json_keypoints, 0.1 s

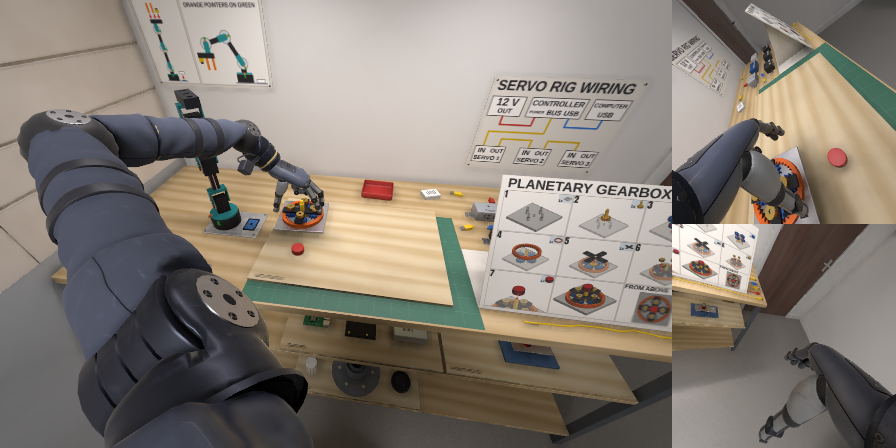R 389 -433 268, 0 0 -100, 100 0 0, 96, tips 15 -12 123, 21 106 124, 4 106 125, -13 107 122, -28 104 102. L 384 593 111, 0 0 -100, -81 59 0, 96, tips 15 11 123, 23 -106 124, 6 -106 125, -10 -40 66, -21 -40 59. Base. Head 52 40. Camera 103 68 546, 47 60 -64, 79 -62 0
{"right": {"points": [388.9, -433.3, 388.2, 330.8, -433.3, 268.2, 446.8, -433.4, 268.1], "thumb": [14.9, -12.0, 123.1], "index": [21.1, 105.6, 124.2], "middle": [3.9, 106.2, 125.3], "ring": [-12.5, 106.7, 121.6], "little": [-28.2, 104.4, 102.2]}, "left": {"points": [384.2, 593.7, 230.6, 337.2, 627.4, 110.5, 430.9, 559.0, 110.7], "thumb": [14.5, 11.3, 123.1], "index": [23.5, -105.6, 124.1], "middle": [6.5, -106.1, 125.1], "ring": [-10.2, -40.0, 65.9], "little": [-21.1, -39.5, 59.1]}, "base": [0.0, 0.0, 0.000], "head": [0.905, 0.696]}

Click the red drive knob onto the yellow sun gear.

{"right": {"points": [388.4, -433.9, 388.2, 330.4, -433.8, 268.2, 446.4, -433.8, 268.2]}, "left": {"points": [365.7, 570.2, 227.5, 325.1, 593.1, 107.4, 406.1, 546.2, 107.5], "thumb": [14.5, -4.7, 124.1], "index": [23.5, -89.6, 125.1], "middle": [6.5, -93.1, 125.1], "ring": [-10.3, -40.2, 65.4], "little": [-21.4, -39.5, 58.5]}, "base": [-0.1, 0.0, 0.000]}
